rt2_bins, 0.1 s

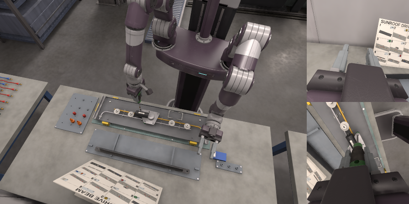R 365 -202 216, 0 0 -100, -100 5 0, 31. L 506 214 219, 100 6 -7, 6 -100 0, 45. Base. Camera 768 104 1015, -44 -23 -87, -43 90 -2

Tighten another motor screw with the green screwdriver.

0 128 128 128 128 128 169 255 128 128 128 128 128 128 133 128 128 128
